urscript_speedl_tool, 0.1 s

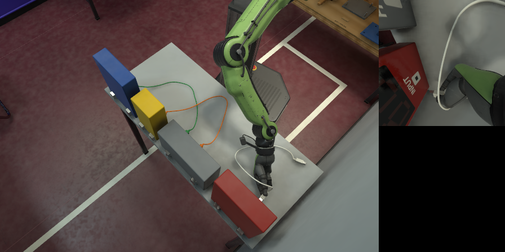R 229 969 207, 6 -3 -100, 0 100 -3, 1, tips 15 36 124, 16 60 125, 7 45 63, -10 43 56. Camera 1029, -3 90 44, 100 3 0

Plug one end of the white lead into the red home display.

speedl(in_tool([-0.006, 0.000, 0.002, 0.00, -0.01, 0.00]), a=5)
rq_move(254)
set_thumb([0.000, 0.000, 0.000])
set_index([0.000, 0.000, 0.000])
set_middle([0.000, 0.000, 0.000])
set_ring([0.000, 0.000, 0.000])
